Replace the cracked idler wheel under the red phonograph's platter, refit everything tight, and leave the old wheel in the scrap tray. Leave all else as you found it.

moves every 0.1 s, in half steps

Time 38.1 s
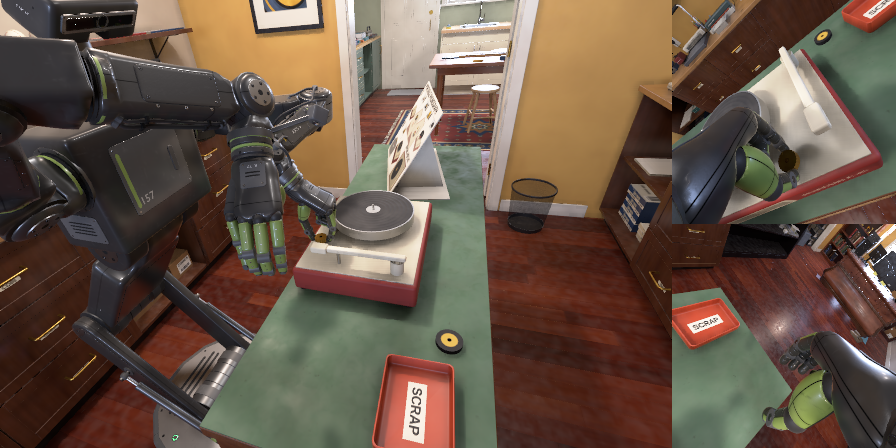C533 R471571351500600500511500401060t515509624i521584625m504584625r488585622l473583611e416503326 L481610412500600500403500524012t515473624i515436625m506455563r490457556l478458551e480554491

L498502502
hold
hold
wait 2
L500498500
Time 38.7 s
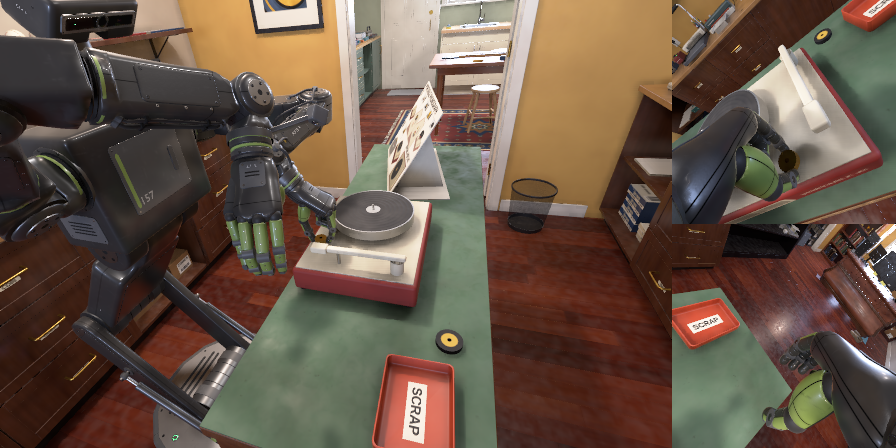C533 R471571352500600500511500401060t515509624i521584625m504584625r488585622l473583611e416503326 L481610412500600500403500524012t515473624i515436625m506455563r490457556l478458551e480555491

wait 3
Lt501492498i501509498
Lt500501500i500501500
Lt500502500i500498500
L498496502t500504500i500496500
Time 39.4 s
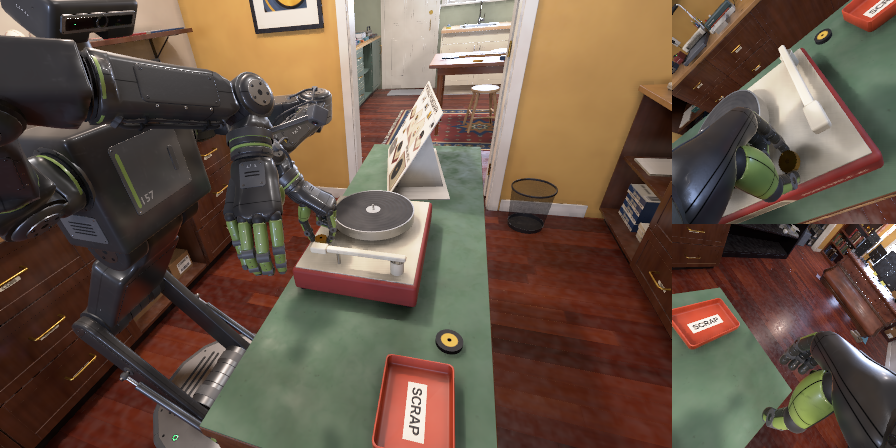C533 R471571352500600500511500401060t515509624i521584625m504584625r488585622l473583611e416503326 L481610412500600500403500524015t515476624i515436626m506455563r490457556l478458551e480555491

L498482500t500508500i500488500m500500502r500501502l500501501
L498462500t500508500m500503504r500504504l501503503
L496444501t500504500i500493500m500502507r500501505l500501504
L498434502m500501508r500501503l500501503
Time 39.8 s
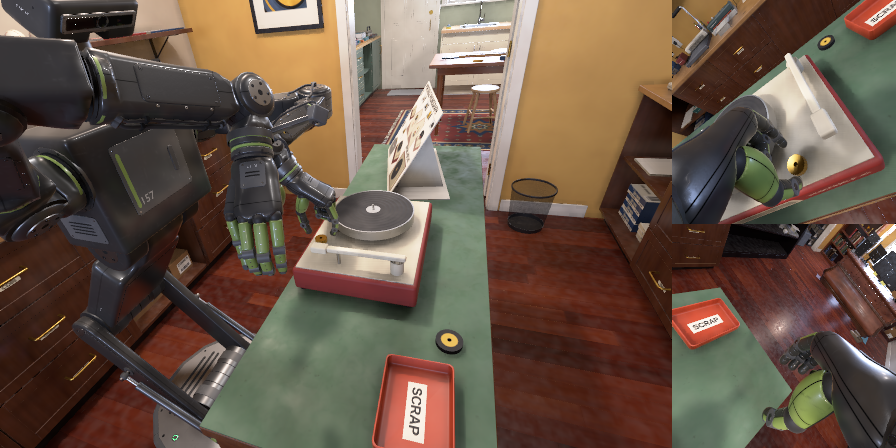C533 R471571352500600500511500401060t515509624i521584625m504584625r488585622l473583611e416503326 L481605412500600499403500524027t515483624i515425626m506457565r490459558l479460553e480551491

L496446499t500499500m500500506r500499505l500501506e500466500
L496462499m500499504e500472500
L498480500m500499502
Lr500500502
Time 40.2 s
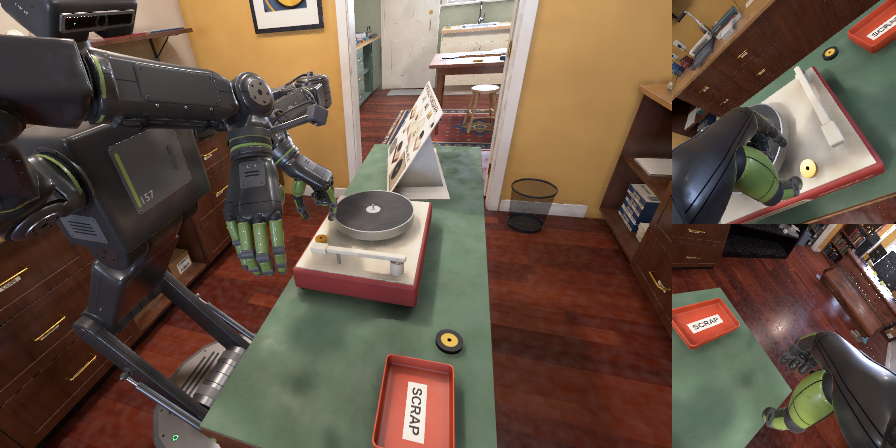C533 R471571352500600500511500401060t515509624i521584625m504584625r488585622l473583611e416503325 L481594412500600500403500524027t515482624i515424626m506456573r490458564l478461559e480545491

Lm500500501
Lr500501501
hold
Lt500503501i500496501m500500505r500501501
Lt500512502i502486502m499499521r500503512l501501504
Lt500522501i504476500m498478542r498489541l501499526
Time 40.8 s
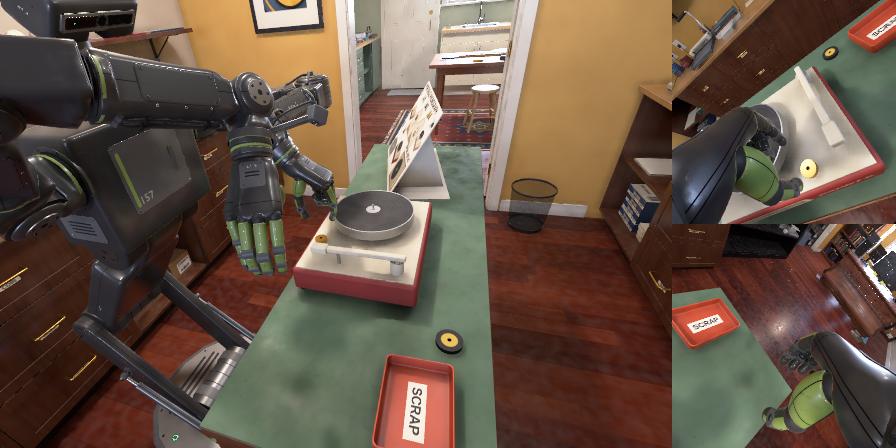C533 R471571352500600500511500401060t515509624i521584625m504584625r488585622l473583611e416503326 L481594412500600500403500524033t515486625i515419627m506457581r490461568l479462560e480545491

Lt500525498i506477498m498445545r496456554l497476546
Lt500519497i504484497m499446529r496438542l492441540
Lm500460509r499449517l492437517
Lm500481500r501471500l497461499
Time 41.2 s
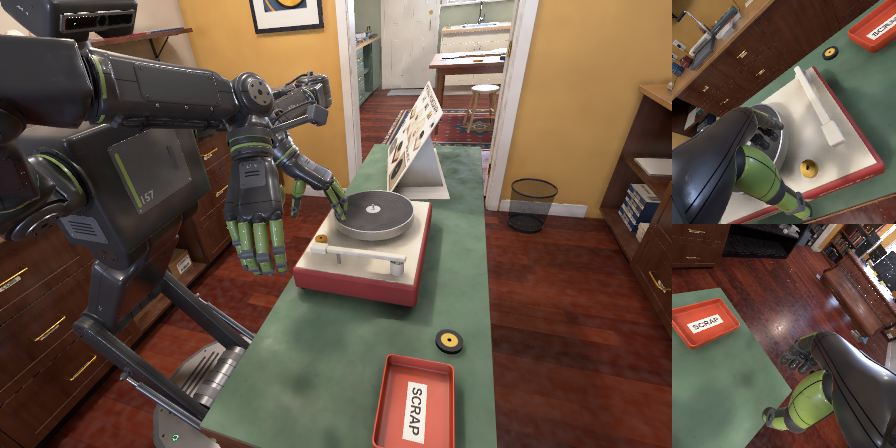C533 R471571352500600500511500401060t515509624i521584625m504584625r488585622l473583611e416503326 L481594412500600500403500524096t515511623i521395624m504402626r486406624l472412609e480546491

Lr501487498l500487495
L498494500t500495501i500508501m500506499r500503499l501507503
L502480502500498500500t500483501i500516501m500511499r500511500l500511504
R500500502 L507464507500492502500i500515501m500511500l500510503
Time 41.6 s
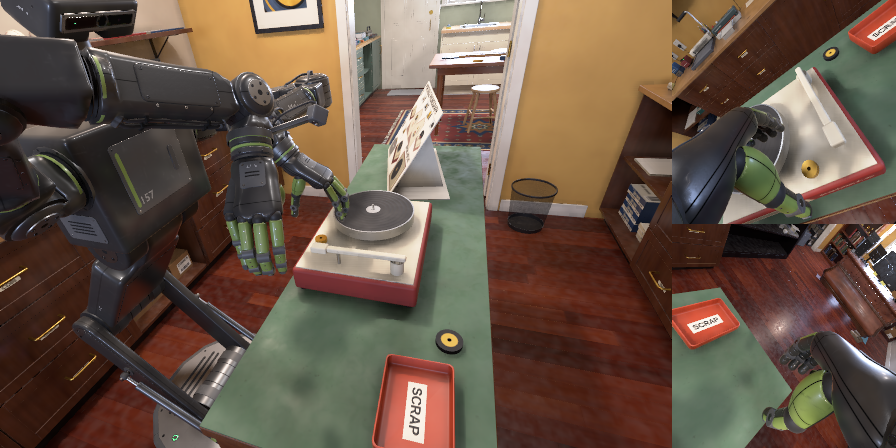C533 R471571352500600500511500401060t515509624i521584625m504584625r488585622l473583611e416503326 L481593412500600500403500523089t515506624i521403625m504402625r487402622l473408608e480545492

R506502513504502499500 L518464522496476509500t500487500i500512500m500512500r500511500l500505501
R515502527507502495500 L534474537493458515500i500505500m500511500r500510500
R530506546511504494500 L545488551490444519500t500495500i500505500m500505500r500504500
R543508565518506491500 L552496561488434520500t500497500i501500500r500503500
